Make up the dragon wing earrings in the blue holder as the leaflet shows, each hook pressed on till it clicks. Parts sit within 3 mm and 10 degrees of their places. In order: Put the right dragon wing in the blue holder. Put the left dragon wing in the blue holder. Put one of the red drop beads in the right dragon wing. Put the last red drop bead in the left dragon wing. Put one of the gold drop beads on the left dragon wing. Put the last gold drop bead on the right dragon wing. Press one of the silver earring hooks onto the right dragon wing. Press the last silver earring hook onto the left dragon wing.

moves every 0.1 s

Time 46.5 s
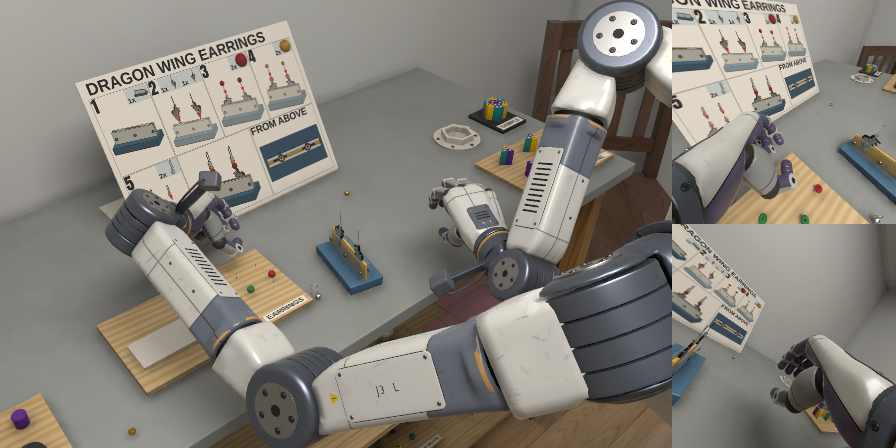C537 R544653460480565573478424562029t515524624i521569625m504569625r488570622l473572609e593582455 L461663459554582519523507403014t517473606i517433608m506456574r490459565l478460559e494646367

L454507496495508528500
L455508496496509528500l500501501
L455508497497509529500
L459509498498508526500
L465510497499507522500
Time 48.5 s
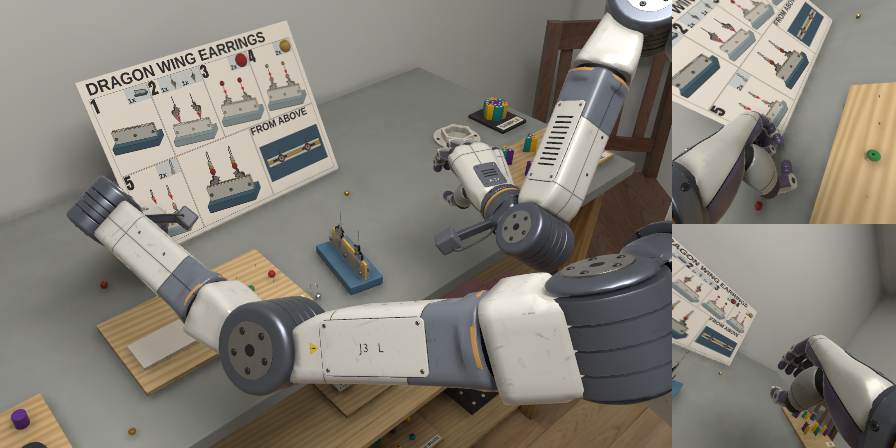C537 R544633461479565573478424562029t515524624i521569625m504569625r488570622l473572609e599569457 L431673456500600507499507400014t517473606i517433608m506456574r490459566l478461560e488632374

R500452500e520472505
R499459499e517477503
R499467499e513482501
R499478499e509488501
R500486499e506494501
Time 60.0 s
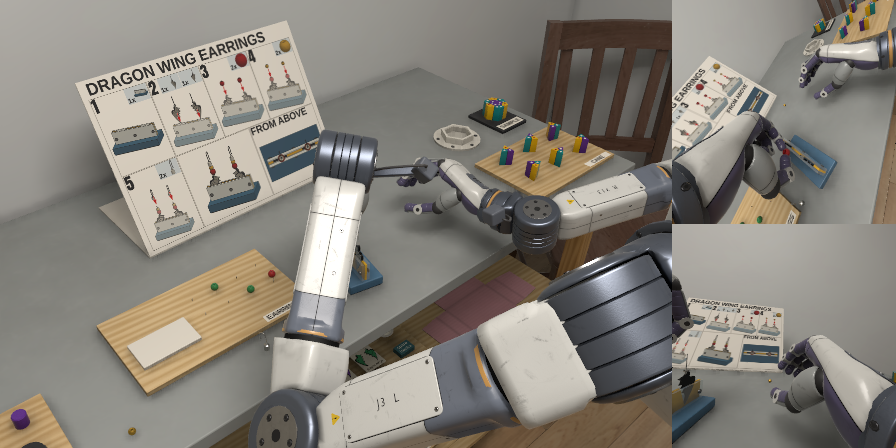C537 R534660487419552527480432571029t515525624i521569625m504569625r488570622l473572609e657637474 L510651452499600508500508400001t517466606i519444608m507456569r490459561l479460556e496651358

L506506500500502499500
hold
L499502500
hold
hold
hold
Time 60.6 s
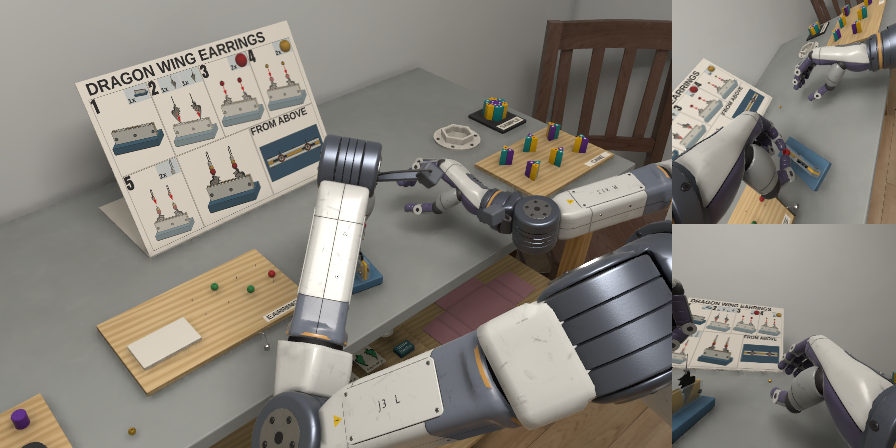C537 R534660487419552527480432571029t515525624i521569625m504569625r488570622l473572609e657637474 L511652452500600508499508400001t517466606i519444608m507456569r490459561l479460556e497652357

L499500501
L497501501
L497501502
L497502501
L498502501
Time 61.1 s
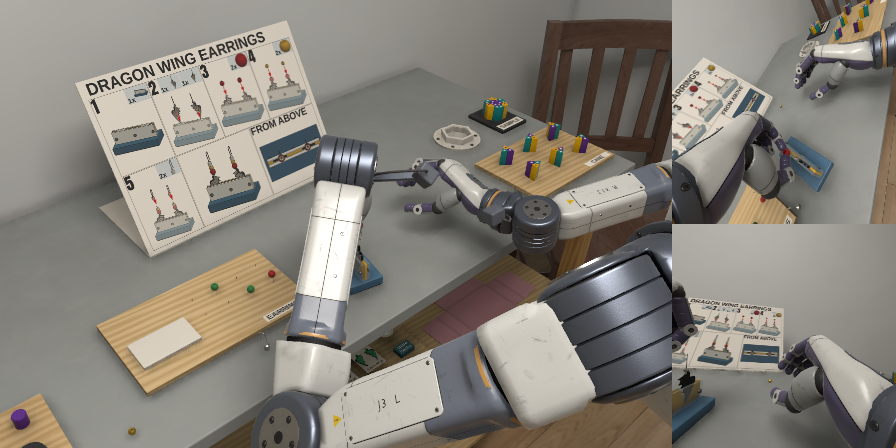C537 R534660487419552527480432571029t515525624i521569625m504569625r488570622l473572609e657637474 L510653453500600508499508400001t517466606i519444608m507456569r490459561l479460556e496651357

L498503500
L499503500
L500504500
L500504500
L500504500
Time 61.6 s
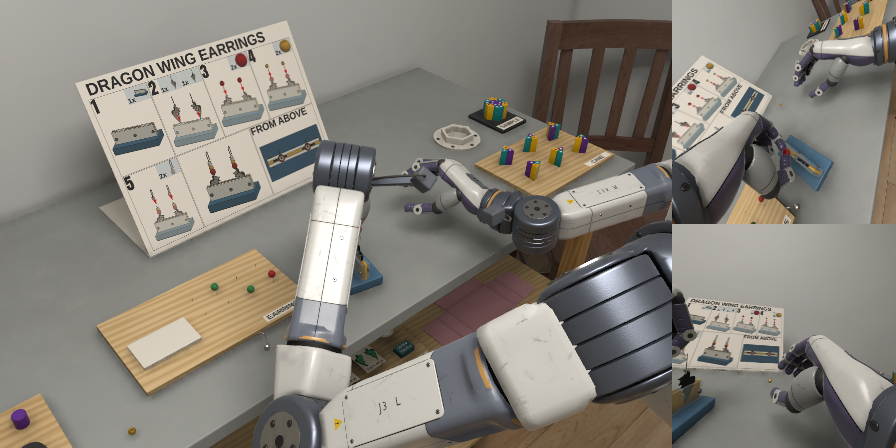C537 R534660487419552527480432571029t515525624i521569625m504569625r488570622l473572609e657637474 L510655453500600508499508400001t517466606i519444608m507456569r490459561l479460556e497652356

L500505500
L500506500
L500506499
L501505499
L501504500
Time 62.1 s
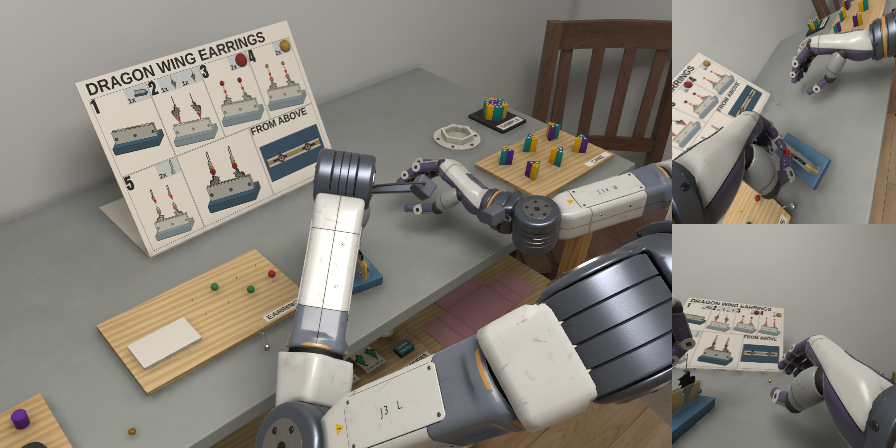C537 R534660487419552527480432571029t515525624i521569625m504569625r488570622l473572609e657637474 L510657453500600508499508400001t517466606i519444608m507456569r490459561l479460556e497653355

L500504501
L499505500
L500504500
L500502499
L500501500
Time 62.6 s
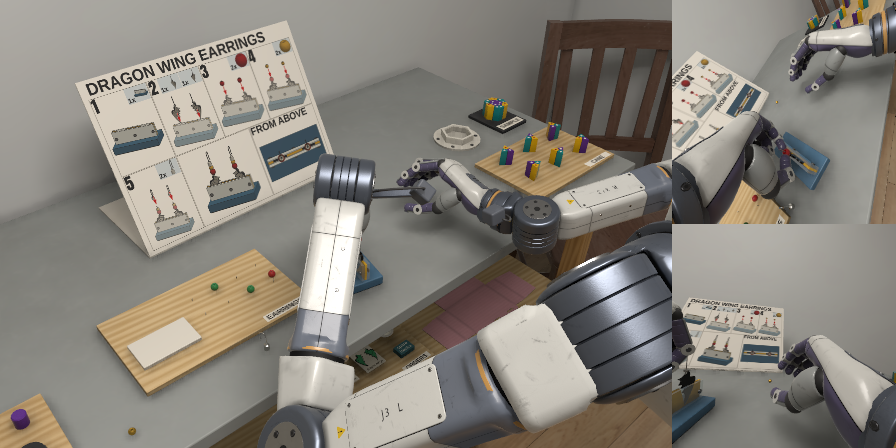C537 R534660487419552527480432571029t515525624i521569625m504569625r488570622l473572609e657637474 L510659453500600508499508400001t517466606i519444608m507456569r490459561l479460556e498654354

hold
L500500500
Lt501499499i500502499l500500499
Lt500499500i500501500l500500499
Lt500501500i500499500l500500501
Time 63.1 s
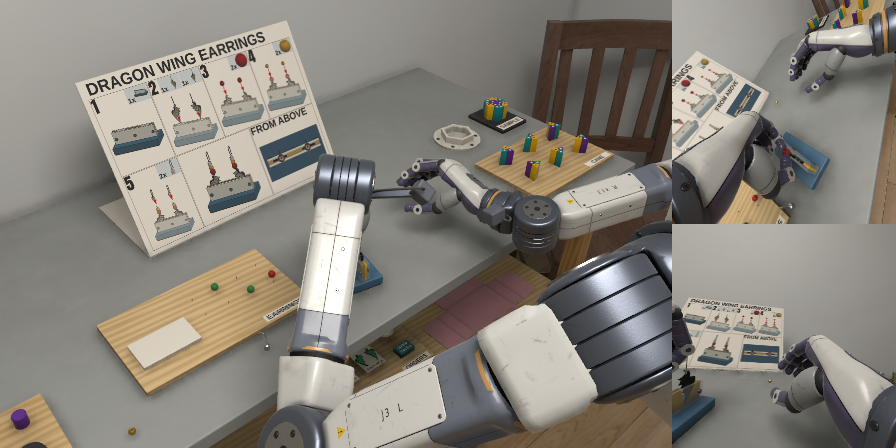C537 R534660487419552527480432571029t515525624i521569625m504569625r488570622l473572609e657637474 L510659453500600508499508400001t518466606i518444609m507456569r490460561l478460555e498654354

Lt500504500i500497500l500500501
Lt500506500i500495499
Lt499510501i498489499m500500502r500500502l500500501
Lt499504500m500500504l500500502
Li499494500m500500504r500501503
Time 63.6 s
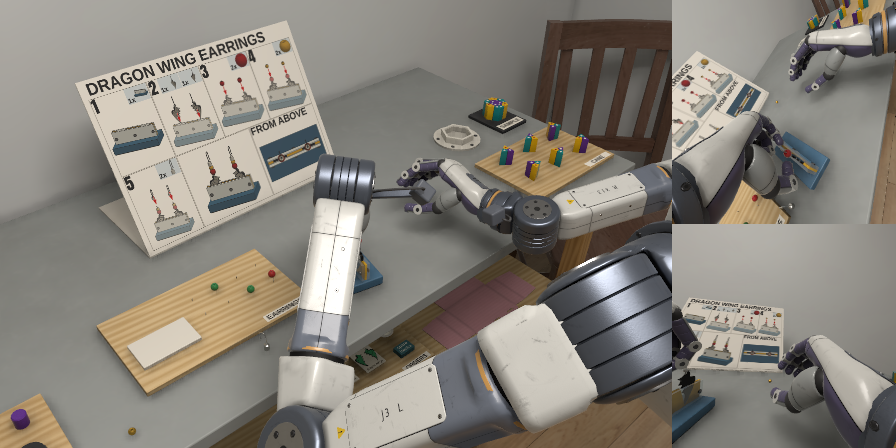C537 R534660487419552527480432571029t515525624i521569625m504569625r488570622l473572609e657637474 L510659453500600508499508400015t517475607i517434608m507456571r490460563l478460557e498654354

L500499500i500499500m500500503r500500502
L500495500r500500502l501500501
L499490500500501500500m500500501r500500502
L496487500500505500500
L492487500500509500500r500500501l500501501
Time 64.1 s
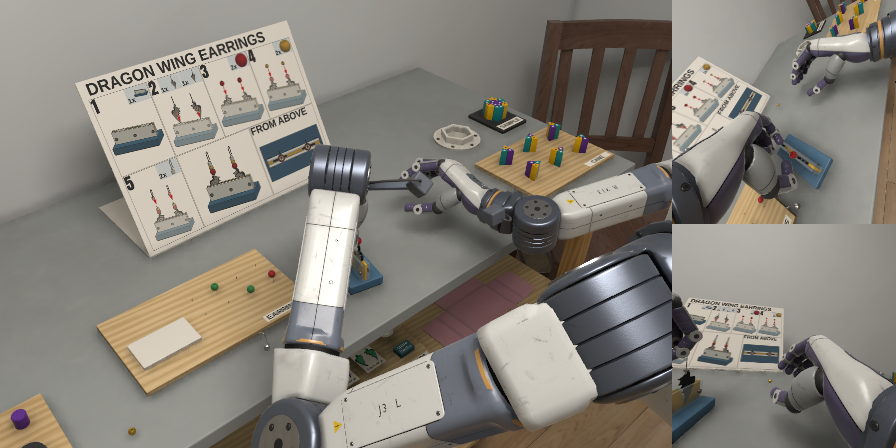C537 R534660487419552527480432571029t515525624i521569625m504569625r488570622l473572609e657637474 L509655453500600508494508401014t517474606i517433608m507456574r490460566l479460559e497652355

L486492500500513500500
L481498500500515500500
L480503500500517500500
L480507500500518500500
L480508499500518500500
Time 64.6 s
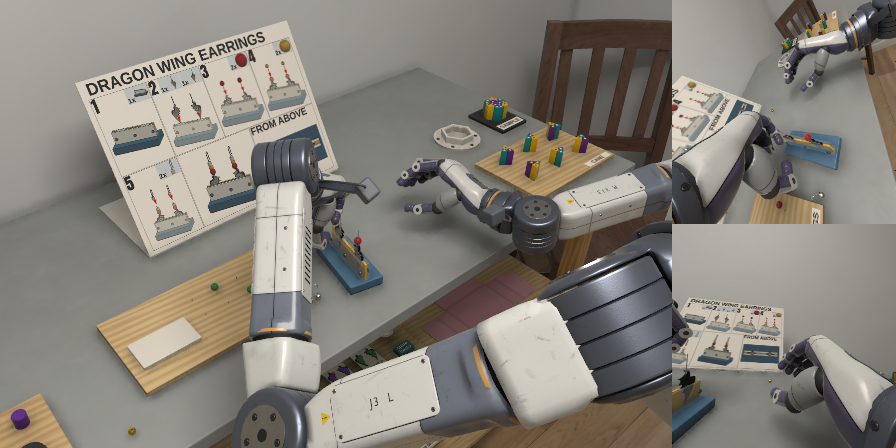C537 R534660487419552527480432571029t515525624i521569625m504569625r488570622l473572609e657637474 L499655452502600507465508407014t517474606i517433608m507456574r490460566l479461559e492647355

L481507499500517500500
L480507500500518500500
L480507500500518500500
L481507500500518500500
L482508500500517500500
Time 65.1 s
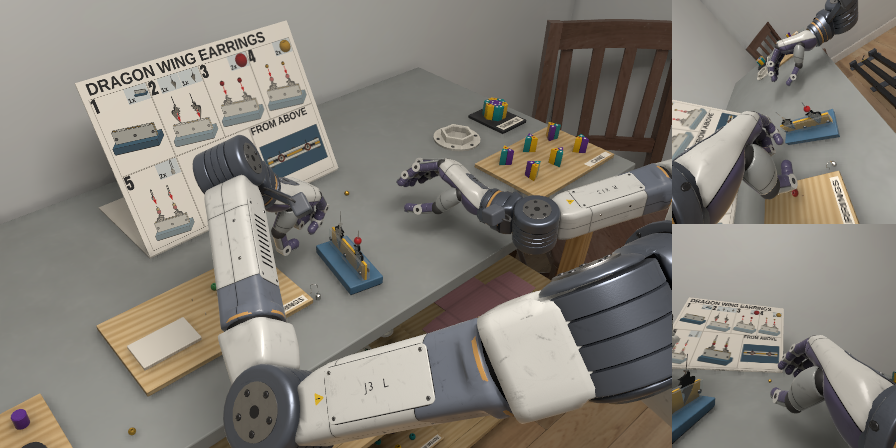C537 R534660487419552527480432571029t515525624i521569625m504569625r488570622l473572609e657637474 L489659452505600506437508423014t517474606i517433608m507456574r490460566l479461559e490643359

L481507501500517500500
L480507501500518500500
L481508500500518501500
L482510500500518501500
L485513500500518500500
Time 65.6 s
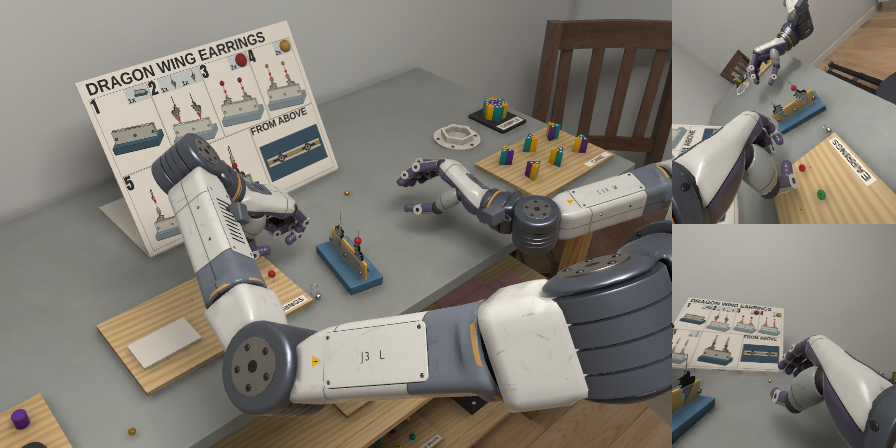C537 R534660487419552527480432571029t515525624i521569625m504569625r488570622l473572609e657637474 L479664452507600505416508447014t517474606i517433608m507456574r490460566l479461559e489637369

L488515499499516500500
L493514499499512501500
L497511500500507501500
L501507500
hold
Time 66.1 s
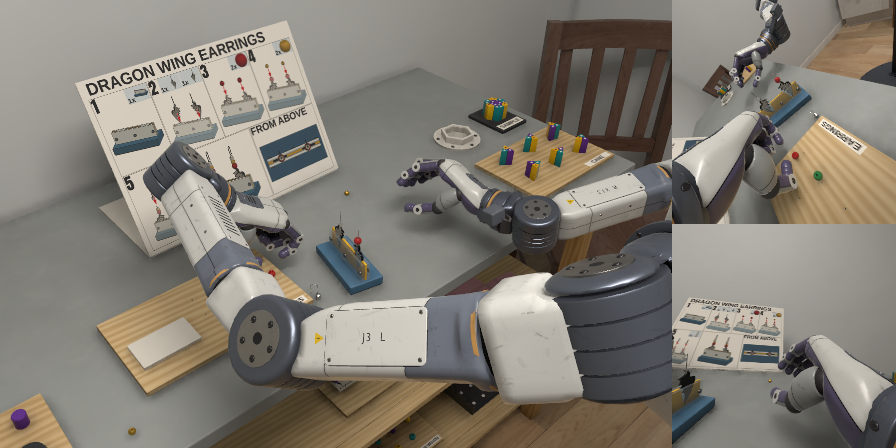C537 R534660487419552527480432571029t515525624i521569625m504569625r488570622l473572609e657637474 L477670452507600503408508461014t517474606i517433608m507456574r490460566l479461559e490634376

hold
hold
L499502499t501495500i501505500
L500506498
L500510497i500505500
L501512497t500498500i500505500
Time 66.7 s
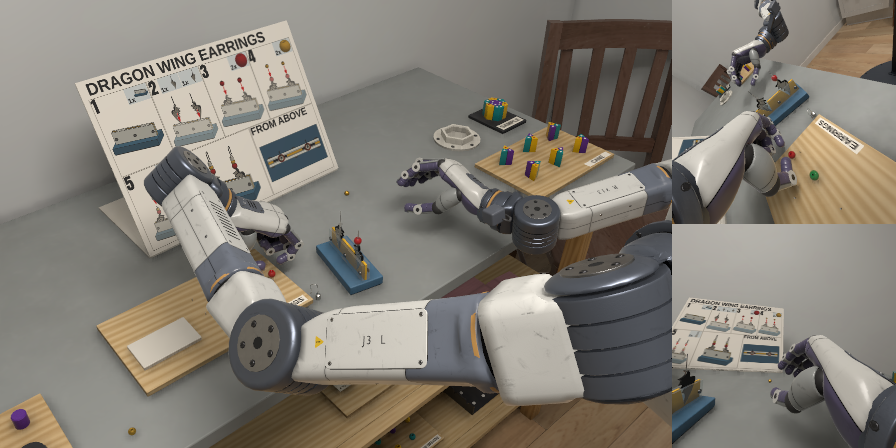C537 R534660487419552527480432571029t515525624i521569625m504569625r488570622l473572609e657637474 L477672451507600503408507460008t518469606i518437608m507456574r490460566l479461559e490635375

L501510498i500505500
L501507499t500498500i501505500
Lt500497500i501505500
L500502500t500496500i501505500
Lt500501500i500501500
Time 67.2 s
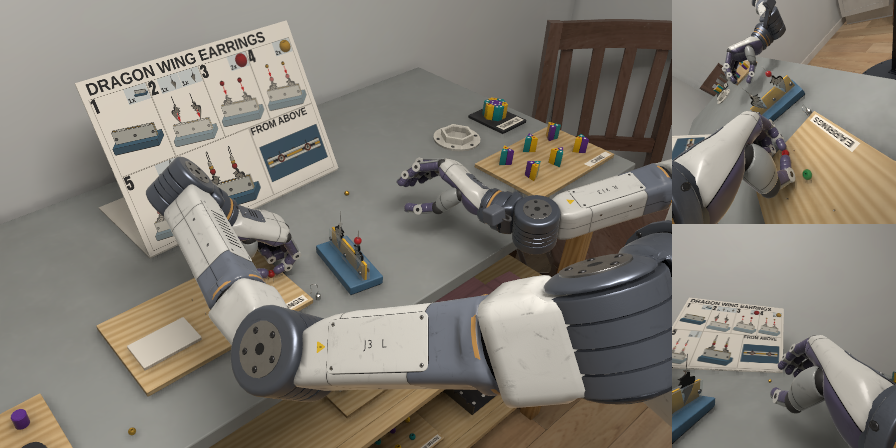C537 R534660487419552527480432571029t515525624i521569625m504569625r488570622l473572609e657637474 L477675451507600503408508460001t517467607i519444608m507456574r490460566l479461559e490636374

L500501500t500499498i500501498m500500499r500500498l500500499
Lm500500497r500500497l501499498
Lt500497499i500503499r500500497l501500497
Lm500500497r500500497l501500497
L500499500m500500497r500499498l500499498
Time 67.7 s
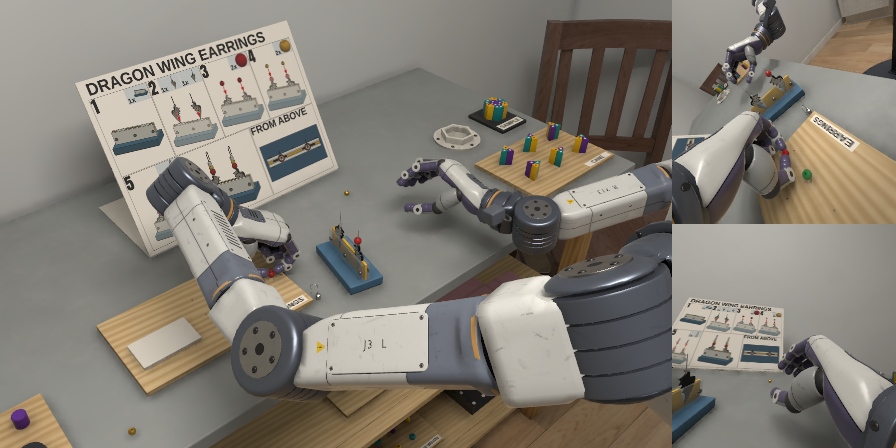C537 R534660487419552527480432571029t515525624i521569625m504569625r488570622l473572609e657637474 L477675451507600503409507460001t517466606i519444608m507456571r490460563l479461556e490636374

L500499500r500499498
L500497500
L500495500500499500500
L502493501500497500500
L504491502500496499500
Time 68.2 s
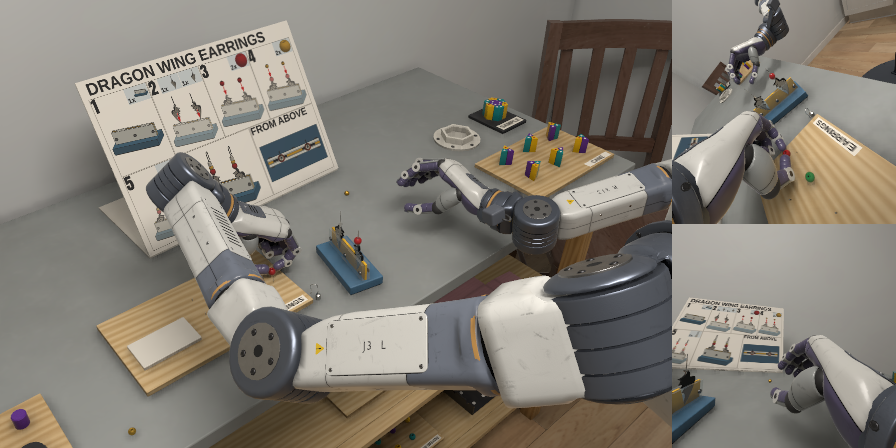C537 R534660487419552527480432571029t515525624i521569625m504569625r488570622l473572609e657637474 L478673451507600503410507458001t517466606i519444608m507456568r490459561l479460555e490636373

L505489503500494499500
L507487505500492500500
L512486507500488500500
L516483508500485500500
L519483510500483500500
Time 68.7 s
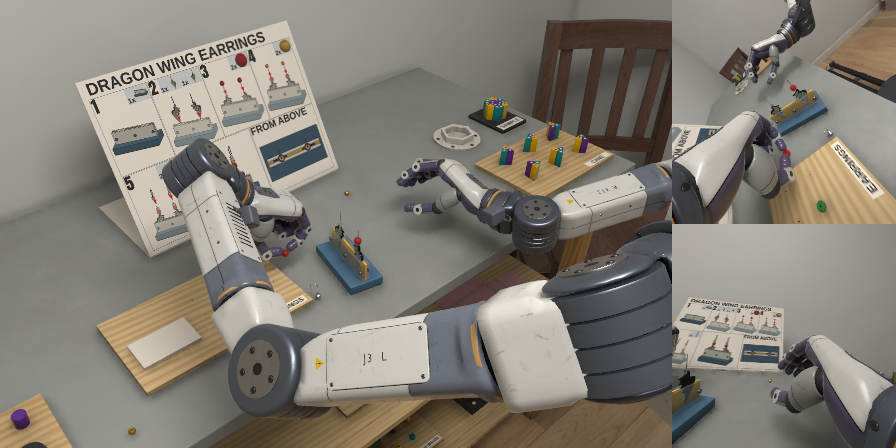C537 R534660487419552527480432571029t515525624i521569625m504569625r488570622l473572609e657637474 L484665454506600504420508441001t517466606i519444608m507456568r490459561l479460555e490638370

L519483511501482500500
L520484512501482500500
L521484512500483500500
L522484512500483499500
L522483512500482500500
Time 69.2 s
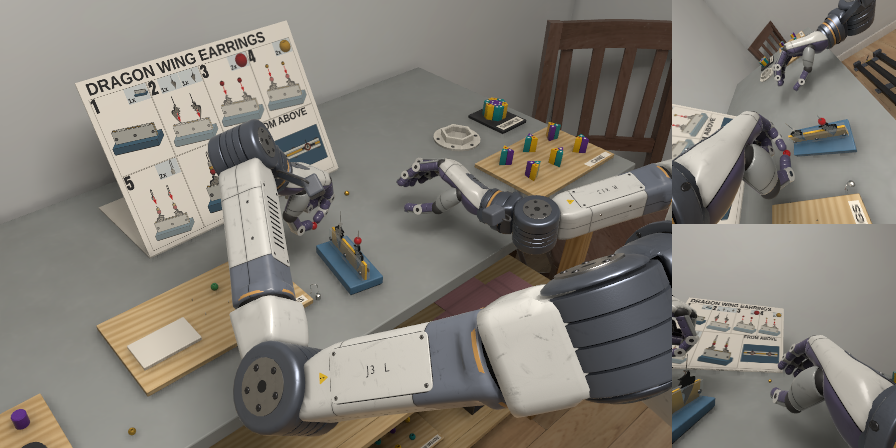C537 R534660487419552527480432571029t515525624i521569625m504569625r488570622l473572609e657637474 L494656461505600506443508418001t517466606i519444608m507456568r490459561l479460555e491642367

L520483511500482500500
L519484510500484500500
L517489509501487499500
L513494507501491500500
L508501505500495500500
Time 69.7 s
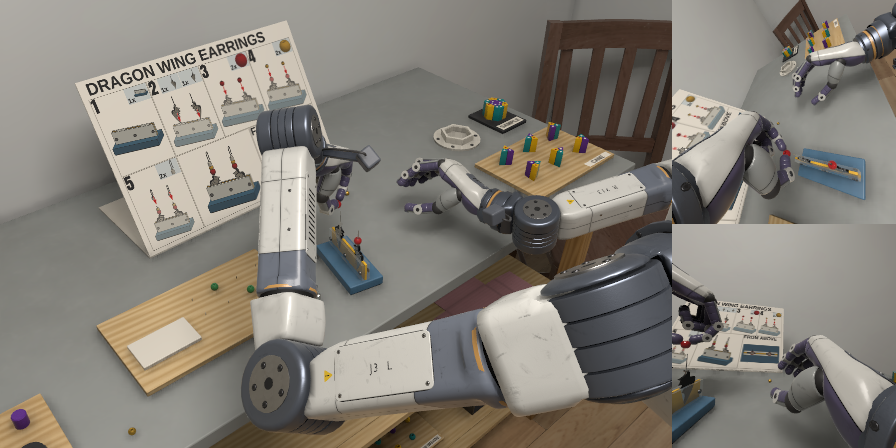C537 R534660487419552527480432571029t515525624i521569625m504569625r488570622l473572609e657637474 L503650465503600508464508407001t517466606i519444608m507456568r490459561l479460555e493643369

L503504502
L500505501
L499502500
hold
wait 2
L501501499
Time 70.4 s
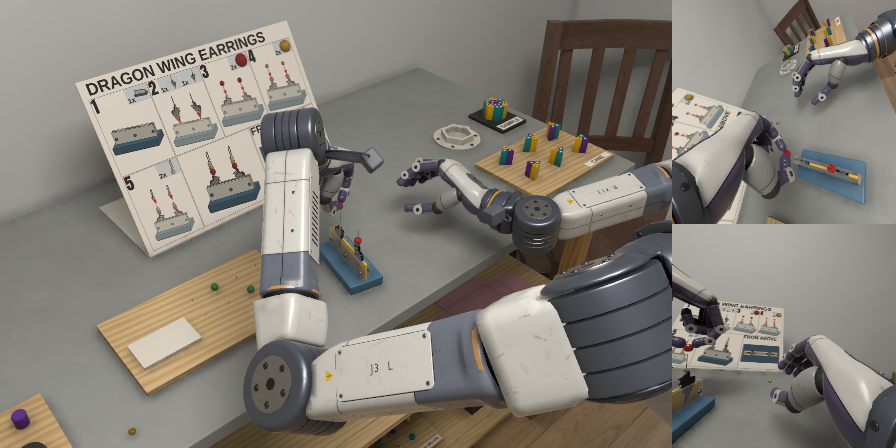C537 R534660487419552527480432571029t515525624i521569625m504569625r488570622l473572609e657637474 L503652466503600508464508407001t517466606i519444608m507456568r490459561l479460555e494644369

L501502499
L500503499
L500503500
L500504500500499500500
L501504500
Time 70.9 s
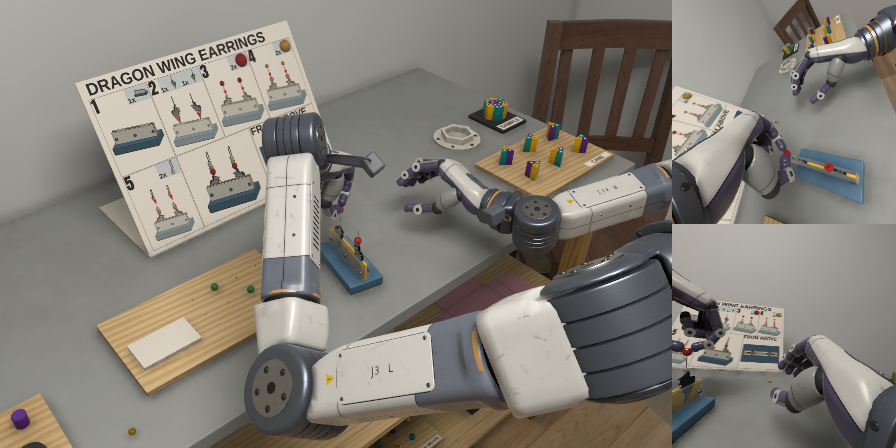C537 R534660487419552527480432571029t515525624i521569625m504569625r488570622l473572609e657637474 L503653465503600508465508407001t517466606i519444608m507456568r490459561l479460555e494645368

L501504499
L501505499
L500505500
L500505501
L499505501
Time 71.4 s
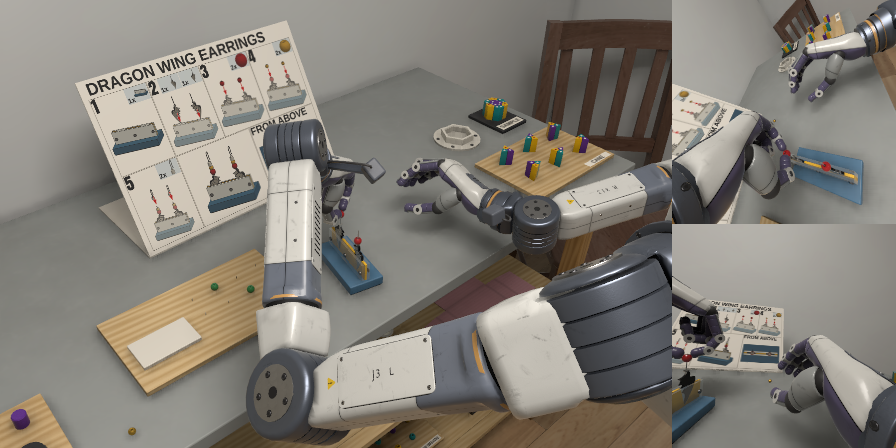C537 R534660487419552527480432571029t515525624i521569625m504569625r488570622l473572609e657637474 L504656465503600508465508407001t517466606i519444608m507456568r490459561l479460555e494646367

L499505501
L500505501
L500505501
L499505501
L499504501
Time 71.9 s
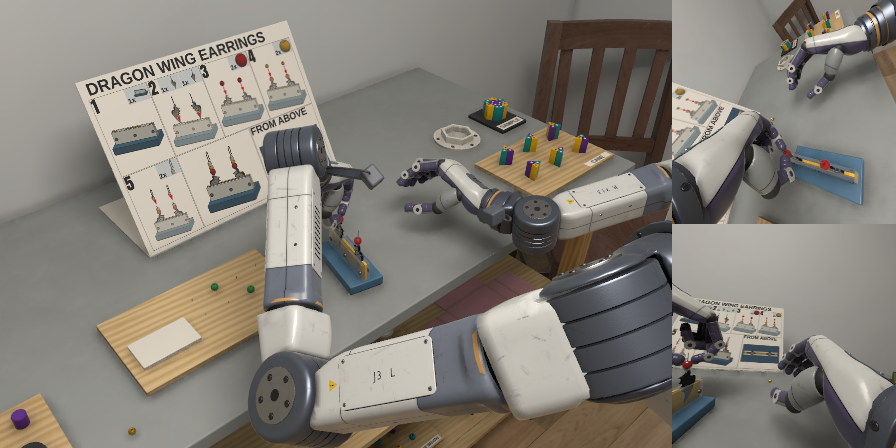C537 R534660487419552527480432571029t515525624i521569625m504569625r488570622l473572609e657637474 L503658466503600508465508407001t517466606i519445608m507456568r490459561l479460555e495647367

hold
L500500500
hold
hold
hold
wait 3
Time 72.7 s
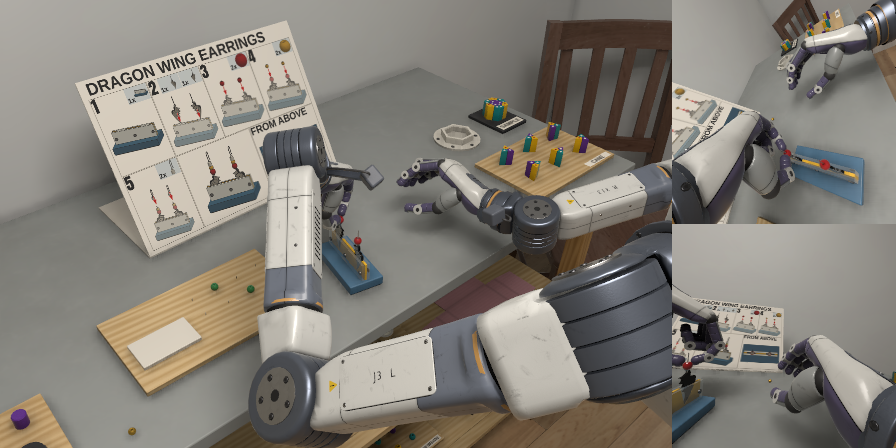C537 R534660487419552527480432571029t515525624i521569625m504569625r488570622l473572609e657637474 L503659466503600508465508407001t517466606i519445608m507456568r490459561l479460555e495647367

Lt500499500
Lt500499500i500501500
Lt500502500i500498500
Lt500504500i499496500
Lt500507500i499490500m500500501r500500501l500500501
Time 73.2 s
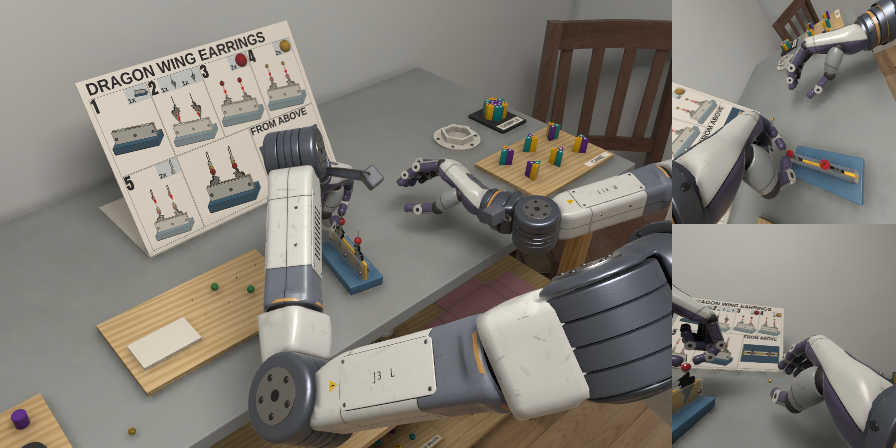C537 R534660487419552527480432571029t515525624i521569625m504569625r488570622l473572609e657637474 L503658466503600508465508407003t517468606i518443608m507456568r490459561l479460555e495647367

Lt500505500i499490500m500500502r500500502l500500502
Lm500501503l500501503
Lm500500504r500500502
L500499500r500500502l500501502
L501495499m500500502r500500502
